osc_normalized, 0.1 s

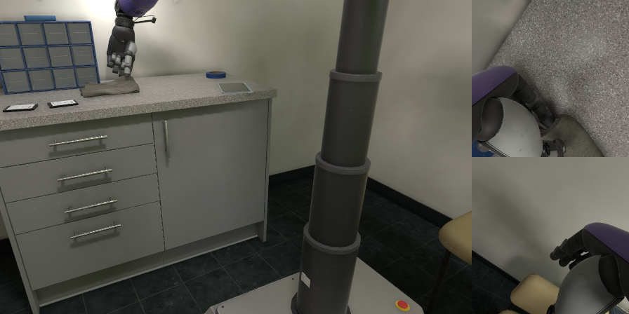R 660 77 1328, 0 0 -100, 100 0 0, 168, tips 26 -18 216, 37 182 218, 7 183 219, -22 184 213, -49 181 180. L -372 1074 961, -26 -69 -67, 3 -70 71, 9, tips 27 -57 217, 27 -108 218, 11 -76 129, -17 -70 115, -38 -68 103. Camera -663 -636 1231, 43 82 -39, 89 -46 0

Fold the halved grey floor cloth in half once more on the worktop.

[0.000, 0.000, 0.000, 0.000, 0.000, 0.000, -1.00, 0.000, 0.000, 0.000, 0.000, 0.000, 0.000, 0.000, 0.000, 0.000, 0.000, 0.000, 0.000, 0.000, 0.000, 0.000, -0.001, 0.005, -0.005, 0.004, 0.001, -0.008, 0.91, 0.002, -0.010, 0.001, 0.000, 0.000, 0.000, 0.000, 0.000, 0.000, 0.000, 0.000, 0.000, 0.000, 0.000, 0.000]
